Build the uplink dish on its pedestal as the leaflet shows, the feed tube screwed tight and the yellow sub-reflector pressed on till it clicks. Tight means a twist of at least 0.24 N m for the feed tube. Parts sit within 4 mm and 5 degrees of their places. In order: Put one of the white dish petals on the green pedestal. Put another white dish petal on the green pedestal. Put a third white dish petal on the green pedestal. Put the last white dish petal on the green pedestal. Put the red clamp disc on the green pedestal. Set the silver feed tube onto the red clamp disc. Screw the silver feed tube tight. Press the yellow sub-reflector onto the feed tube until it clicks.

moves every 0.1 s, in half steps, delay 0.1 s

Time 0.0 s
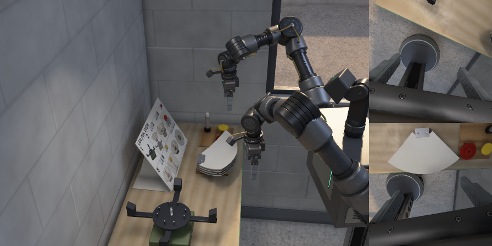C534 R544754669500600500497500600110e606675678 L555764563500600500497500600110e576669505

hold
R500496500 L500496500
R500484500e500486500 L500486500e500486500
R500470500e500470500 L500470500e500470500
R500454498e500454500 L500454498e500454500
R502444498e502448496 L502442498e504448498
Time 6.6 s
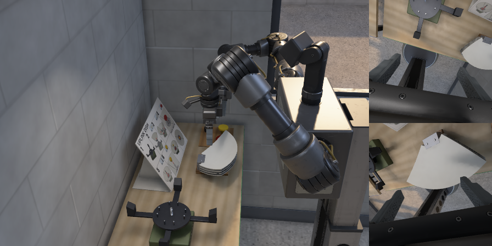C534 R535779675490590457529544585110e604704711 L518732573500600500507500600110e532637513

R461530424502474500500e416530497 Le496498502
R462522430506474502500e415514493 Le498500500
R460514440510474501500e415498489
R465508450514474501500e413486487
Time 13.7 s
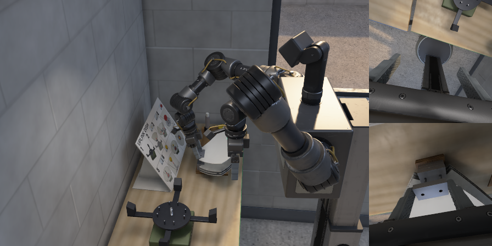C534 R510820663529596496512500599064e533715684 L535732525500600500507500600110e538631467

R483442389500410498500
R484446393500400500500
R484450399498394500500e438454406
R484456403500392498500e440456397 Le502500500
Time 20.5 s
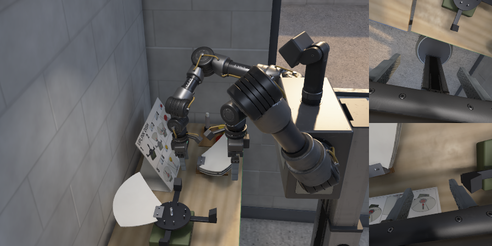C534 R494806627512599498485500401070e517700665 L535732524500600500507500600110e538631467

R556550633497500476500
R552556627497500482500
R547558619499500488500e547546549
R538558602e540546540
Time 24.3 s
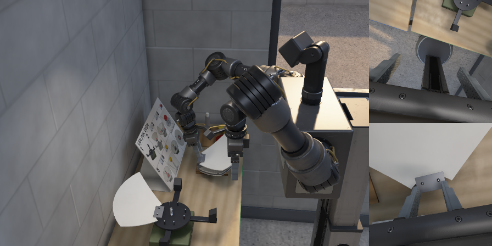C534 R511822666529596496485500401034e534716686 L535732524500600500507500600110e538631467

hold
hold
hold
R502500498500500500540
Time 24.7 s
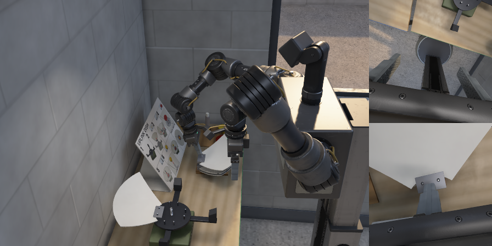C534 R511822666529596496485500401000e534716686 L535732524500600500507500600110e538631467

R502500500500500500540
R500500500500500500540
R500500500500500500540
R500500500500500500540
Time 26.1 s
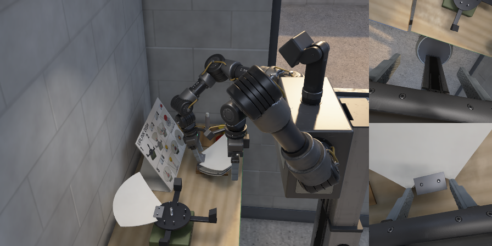C534 R511826666529596495485500401070e534718685 L535732524500600500507500600110e538631467

R500538500
R500528500
R500518500
R500510500
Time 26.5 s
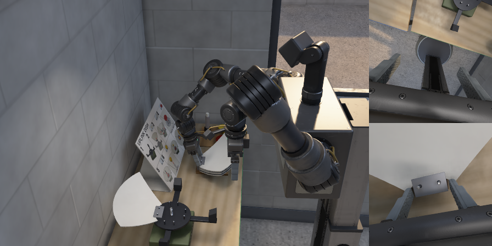C534 R511833666530595496485500401070e532723682 L535732524500600500507500600110e538631467

R500512500
R500512500500500500460
R500512500500500500460
R502512500500500500460
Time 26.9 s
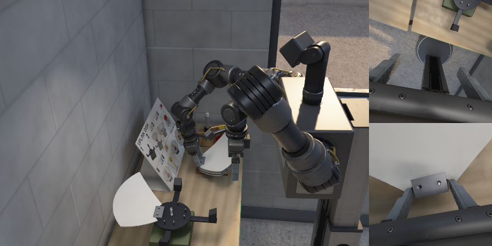C534 R511833666530595496485500401068e532724682 L535732524500600500507500600110e538631467

R502512500500500502490
R502504500498500502490
R502492500498500500490
R502474498
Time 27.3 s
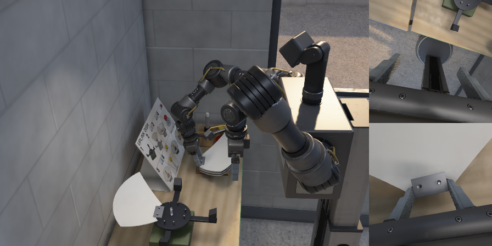C534 R511833666529596496485500401064e532724682 L535732524500600500507500600110e538631467

R500454498500500500500
R500446498e505462512
R500452498e502466508
R502468498e498478504
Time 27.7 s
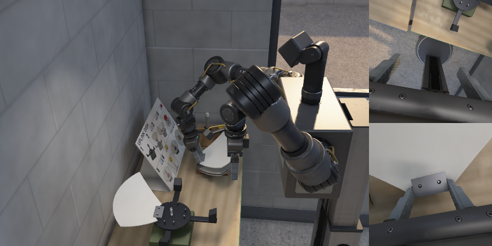C534 R511827666529596496486500401064e534719685 L535732525500600500507500600110e538631467

R502486500
hold
hold
hold
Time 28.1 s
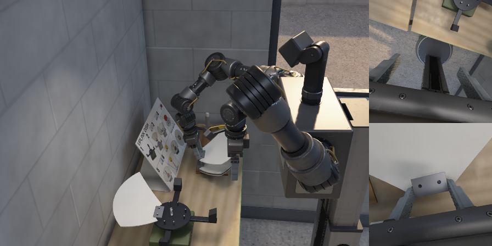C534 R511823666529596496485500401064e534716685 L535732524500600500507500600110e538630467

R500498498500500498500
hold
R499494488
R496486470
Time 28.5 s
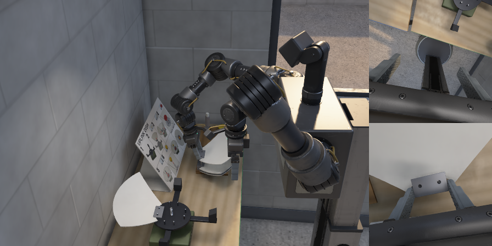C534 R511823666529596495485500401064e534716685 L535732524500600500507500600110e538630467

R490474440
R483468409
R475464383500500498500
R470466366
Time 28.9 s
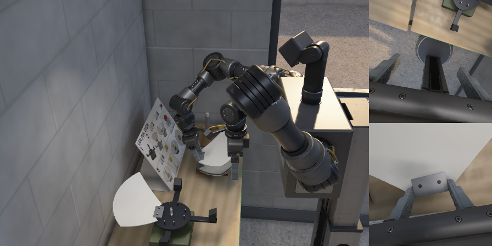C534 R509819656529596495485500401064e531715682 L535732525500600500507500600110e538630467

R470468362e437494424
R472472361e441492417
R476472361e445494413
R478474359e446496405
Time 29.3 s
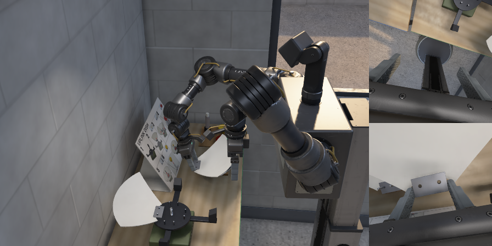C534 R503814631529595496485500401064e520714669 L535732524500600500507500600110e538631467

R477476357500500498500
R474480359
R473484357e459490378
R474486359e464484372
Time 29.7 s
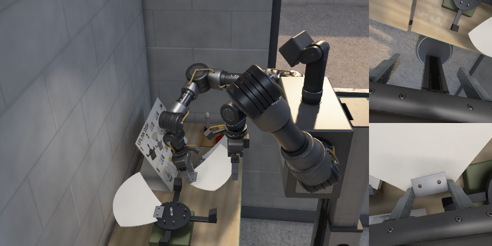C534 R499809604530595496485500401064e510714650 L535732524500600500507500600110e538630467

R474488359e474486367
R476492361
R476498373
R478506393
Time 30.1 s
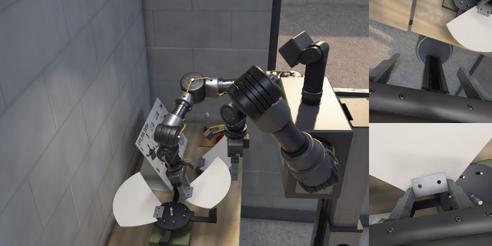C534 R494807578530595496485501401064e504712625 L535732524500600500507500600110e538631467

R481512421
R489514449
R494510472
R497504488
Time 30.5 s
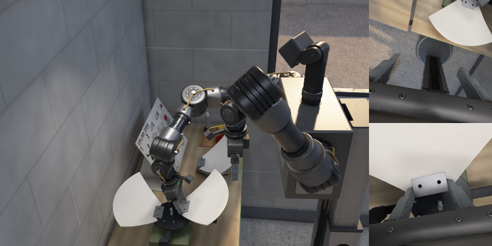C534 R490809561530595496485501401064e505715606 L535732524500600500507500600110e538631467

hold
hold
hold
R502502498500500498500
R502506498
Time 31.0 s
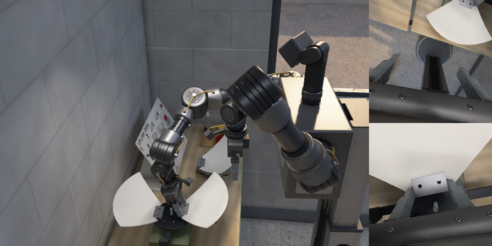C534 R490810559530595496485500401064e505715604 L535732524500600500507500600110e538631467

R504512498
R502516500500500498500
R502516502
R500514500
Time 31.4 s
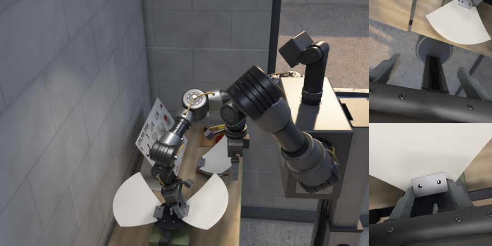C534 R490812559530595496485501401064e505717603 L535732524500600500507500600110e538631467

R502510500
hold
hold
hold
R500504500
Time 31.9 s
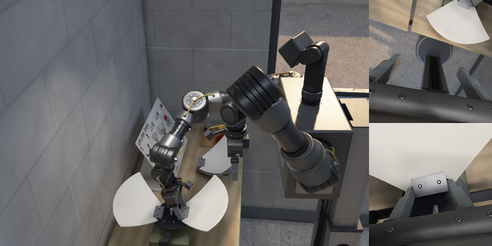C534 R490814559530595496485501401064e506719603 L535732524500600500507500600110e538631467

R500512500
R500516498
R502514498
R502508498
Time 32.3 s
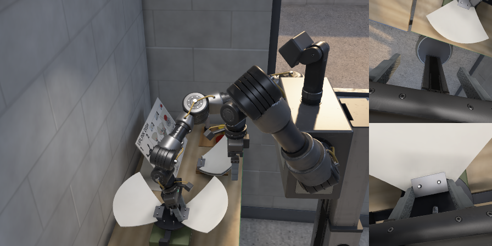C534 R490817559531595496485501401064e506720602 L535732524500600500507500600110e538631467

R502508498500500500514
R502506498500500500506
hold
hold
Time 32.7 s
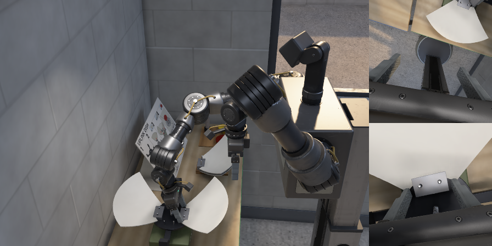C534 R490817559530595496485500401077e506720602 L535732525500600500507500600110e538631467

hold
hold
R502502498
R504488498
R504470502
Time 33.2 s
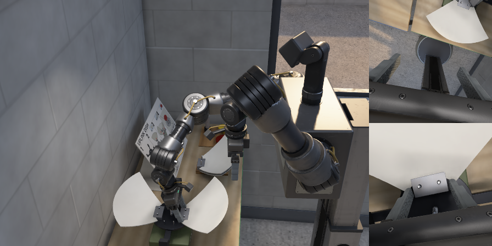C534 R490817559530595496485500401070e506720602 L535732524500600500507500600110e538631467

R507456522
R509454548
R515464585
R523476615
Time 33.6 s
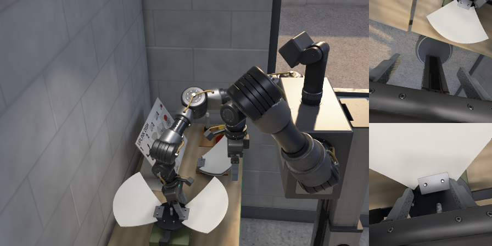C534 R491810562530595496485500401070e505716608 L535732524500600500507500600110e538631467

R526488637
R529498643e518484637
R527502647e524484631
R527504645e533486624
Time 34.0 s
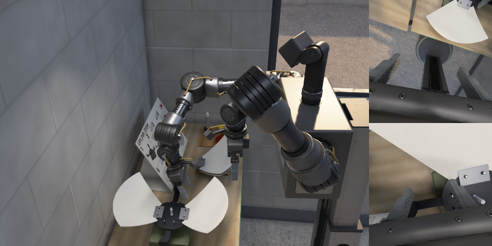C534 R495807586530595496485500401070e506712633 L535732525500600500507500600110e538631467

R527508643500500500500e543492620
R528514639e543498610
R530520638e552496601
R532528640
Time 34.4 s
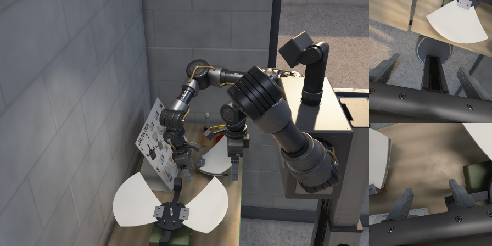C534 R500809613530595495485500401070e513710656 L535731524500600500507500600110e538631467

R531532642
R526538641
R524544635
R522548627e551532557
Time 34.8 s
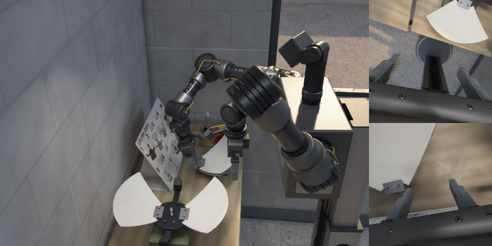C534 R506815640530595495485500401070e523711674 L535732524500600500507500600110e538631467

R521548609
R517546589
R514538559
R508528536
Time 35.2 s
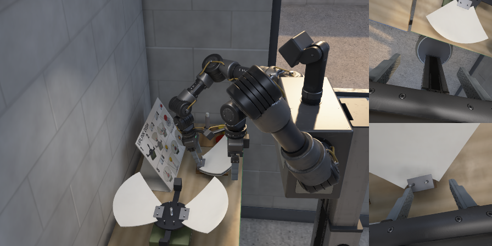C534 R510824661530595495485500401070e531717682 L535732525500600500507500600110e538631467

R503514514
R500506506
hold
hold
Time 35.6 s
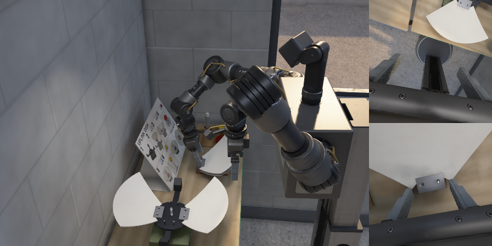C534 R511827666530595495485500401070e533719683 L535732524500600500507500600110e538631467

hold
R500510498500500502500
R498524498
R498534500500500502500
R498536502
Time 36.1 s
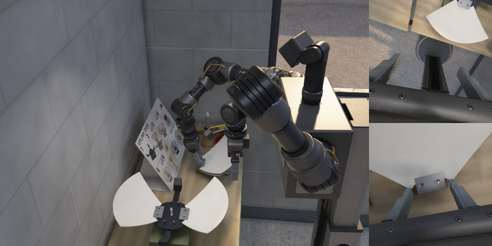C534 R511830666529596496485500401070e533720683 L535732524500600500507500600110e538631467

R500530502
R502524500
R502514500
R500506500
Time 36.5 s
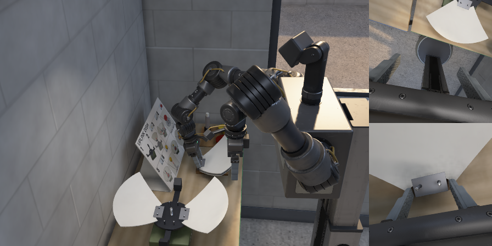C534 R511835666529596495485500401070e532725681 L535732524500600500507500600110e538631467

hold
hold
R500502500500500500460
R500502500500500500460
R500502500500500500460
